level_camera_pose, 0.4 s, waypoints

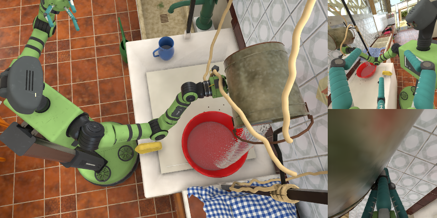R 324 777 361, 97 -20 12, 22 62 -75, 2. L -352 699 557, 41 7 -91, -88 -22 -42, 102. Camera 1379, 0 95 30, 100 0 0
R581694340597480512522562425002 L412675389541507409412478458102

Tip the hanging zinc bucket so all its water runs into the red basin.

R580689341597480511522569431000 L411675389541507409412478458102
